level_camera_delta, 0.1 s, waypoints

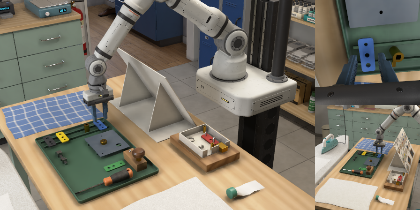R -249 876 1533, -1 100 -1, -85 -1 -52, 35. Base. Camera 933, -1 47 88, 100 2 0

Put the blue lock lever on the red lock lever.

R498525506499500499500 B501500500
